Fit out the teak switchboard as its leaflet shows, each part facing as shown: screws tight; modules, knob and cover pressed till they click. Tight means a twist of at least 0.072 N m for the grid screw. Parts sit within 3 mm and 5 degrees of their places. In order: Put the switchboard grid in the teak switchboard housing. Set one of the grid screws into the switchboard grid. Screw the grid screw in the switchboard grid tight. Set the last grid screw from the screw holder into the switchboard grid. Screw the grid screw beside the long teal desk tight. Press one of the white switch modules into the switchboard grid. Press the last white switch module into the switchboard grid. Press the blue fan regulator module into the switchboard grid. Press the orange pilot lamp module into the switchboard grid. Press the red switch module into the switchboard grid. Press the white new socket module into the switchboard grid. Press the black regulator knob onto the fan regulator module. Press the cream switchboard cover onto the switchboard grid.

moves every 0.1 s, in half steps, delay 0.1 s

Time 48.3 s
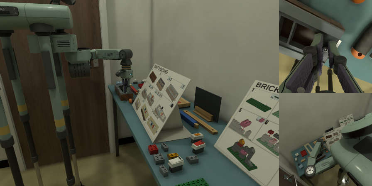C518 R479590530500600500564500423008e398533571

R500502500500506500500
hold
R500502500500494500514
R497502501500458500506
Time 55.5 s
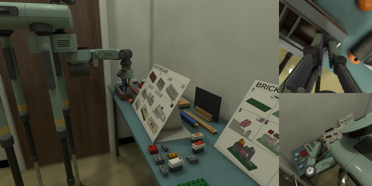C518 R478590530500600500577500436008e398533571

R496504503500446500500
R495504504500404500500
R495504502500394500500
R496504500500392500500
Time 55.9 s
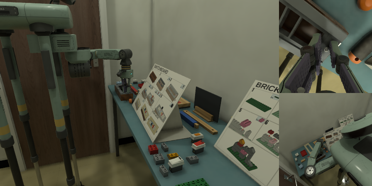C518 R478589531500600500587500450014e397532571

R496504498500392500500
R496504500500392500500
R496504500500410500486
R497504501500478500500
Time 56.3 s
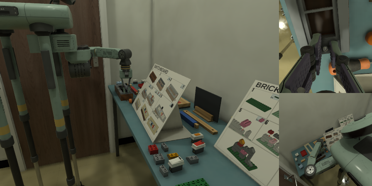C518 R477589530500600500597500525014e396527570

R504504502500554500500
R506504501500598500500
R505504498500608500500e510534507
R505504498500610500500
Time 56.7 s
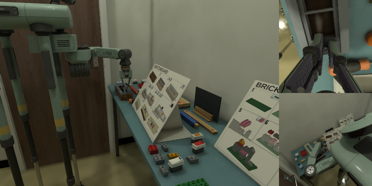C518 R477590531500600500600500507008e396528570

R505504498500608500500
R505504496500608500500
R502504496500596500514
R501504498500524500506
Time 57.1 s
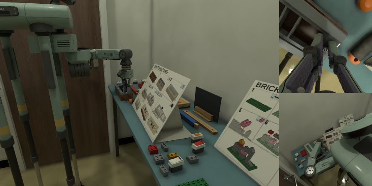C518 R479590530500600500577500436008e398533571

R496504503500446500500
R494504503500404500500
R495504502500394500500
R496504500500396500500
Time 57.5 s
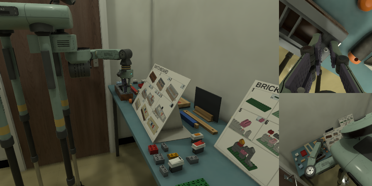C518 R478589531500600500588500452014e397532571

R496504500500394500500
R496504500500394500500
R496504500500406500486
R499504502500478500500
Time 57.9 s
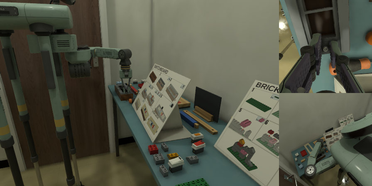C518 R477589530500600500597500525014e396527570

R504504502500556500500
R506504501500598500500
R504504500500608500500
R505504498500608500500
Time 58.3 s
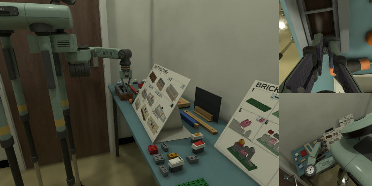C518 R477590531500600500600500506008e396528570

R505504498500606500500
R504504497500608500500
R504504497500602500500e509530505
R501504498500564500500
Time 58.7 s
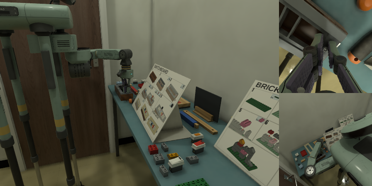C518 R478590530500600500576500435008e398533571

R500504500500526500500
hold
hold
R498504504500458500515
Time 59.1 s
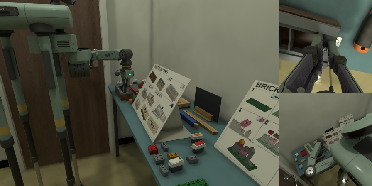C518 R479590530500600500555500416008e399535572

R495504504500414500506
R495504504500394500500
R495504502500396500500
R496504500500394500500
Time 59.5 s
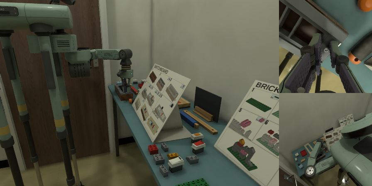C518 R478589531500600500587500451014e397532571

R494506499500394500500
R494504499500394500500
R496504498500410500486
R500506500500478500500
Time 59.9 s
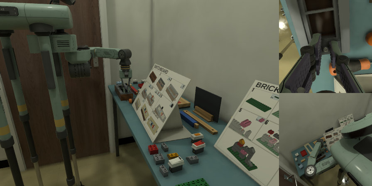C518 R477589530500600500597500525014e396527570

R504504502500556500500
R506504501500598500500
R504504500500606500500
R505504498500608500500
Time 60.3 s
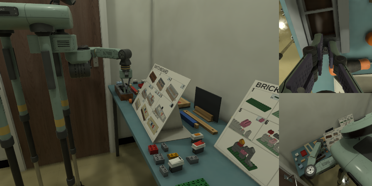C518 R477590531500600500600500507008e396528570

R505504498500608500500
R504504497500608500500
R504504497500602500500
R501504498500566500500
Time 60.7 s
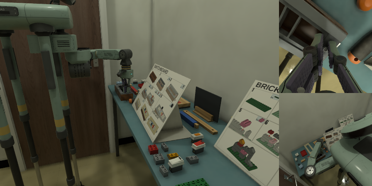C518 R478590530500600500576500435008e398533571

R500504500500528500500
R500504500
hold
R499504502500494500514
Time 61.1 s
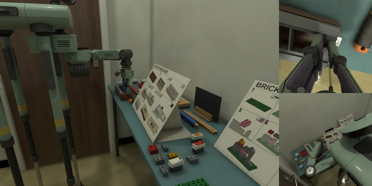C518 R479590530500600500555500417008e399535572

R498504504500460500506
R496504503500420500500
R495504502500398500500e490488497
R495504502500392500500
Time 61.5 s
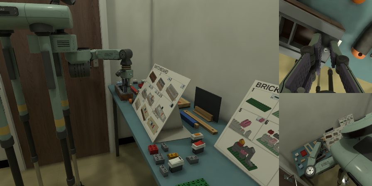C518 R478589530500600500576500435014e398533571

R495506502500394500500
R495506502500396500500
R495504502500392500500
R496504500500400500486
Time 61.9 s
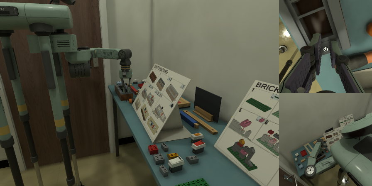C518 R477589531500600500600500506014e396529570

R496504498500436500500
R498504499500476500500
hold
R500504500
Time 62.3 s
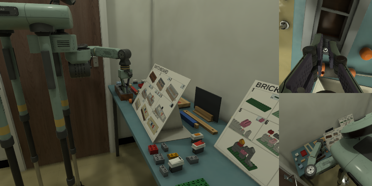C518 R477590530500600500586500552009e395526569

hold
R500504500500506500500
R502504501500534500500
R504504502500566500500
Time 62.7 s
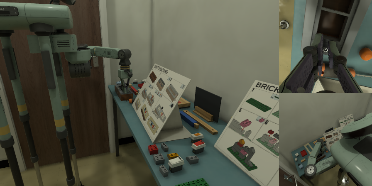C518 R477590530500600500586500551008e395526569

R504504500500584500500
R504504500500586500500
R504504500500586500500
R504504500500586500500
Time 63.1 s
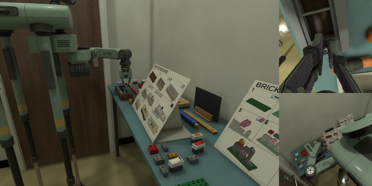C518 R477590531500600500600500501008e396529570

R504504497500588500500
R504504497500584500500
R501504498500554500500
R500504500
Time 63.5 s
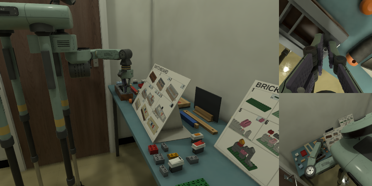C518 R478590530500600500583500445008e398533571

R500504500500506500500
hold
hold
R500504500500536500500
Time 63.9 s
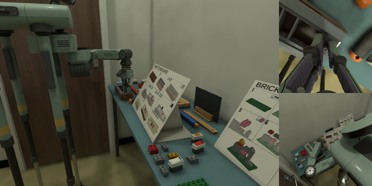C518 R478590530500600500578500438008e398533571

R503504499500566500500
R503504499500554500500
hold
R500504500500506500500
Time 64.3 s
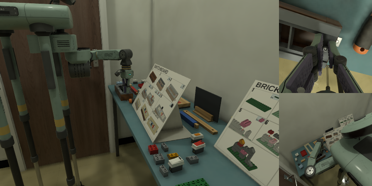C518 R479590530500600500557500418008e399535572

hold
R500504500500502500515
R500504500500502500508
hold
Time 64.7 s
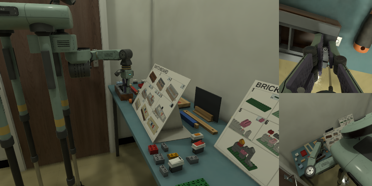C518 R479590530500600500555500417008e399535572

hold
R499504502500496500500
R494504499500464500500
R490504497500428500500
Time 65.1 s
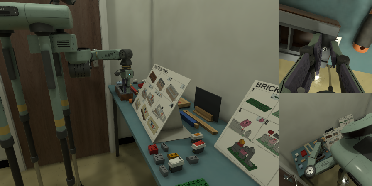C518 R479589530500600500556500417015e399535572

R491504495500410500500
R496504495500406500500
R497504494499406502500
R497504494497404501500e499488497
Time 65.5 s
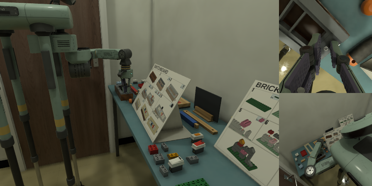C518 R478589530500600501592500461016e397531571

R498504495498406499500
R501504498501414498500
R502504501500444500500
R500506500500478500484
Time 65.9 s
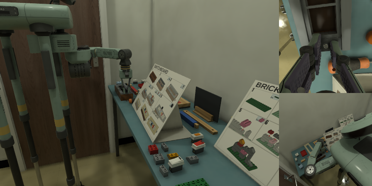C518 R477589529500600500596500527016e397527570

hold
hold
hold
R500504500
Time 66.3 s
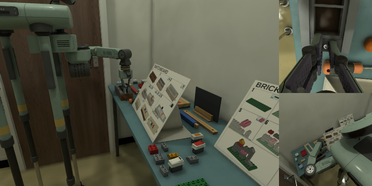C518 R477590529500600500593500536009e397526570

hold
hold
hold
R496504498499506502500
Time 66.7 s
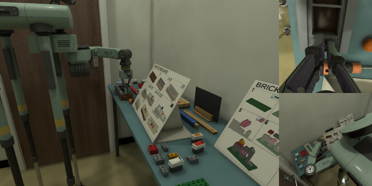C518 R478590529501600500593499536003e397526570

R496504498499524502500
R496504498499546502500
R496504500501556503500
R496504500502560501500
